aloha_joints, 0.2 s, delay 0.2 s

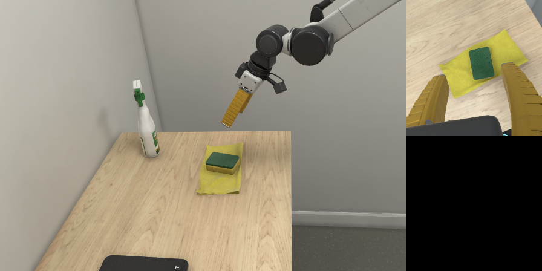R joints -26 27 127 6 62 -5, 617 320 199, 38 30 -87, 51 -86 -7, 80. Torso joints 205. Camera -228 928 792, 73 -43 -53, -57 -81 -12
[-0.461, 0.471, 2.222, 0.113, 1.076, -0.086, 0.72, 0.205]

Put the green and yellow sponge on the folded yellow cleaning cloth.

done
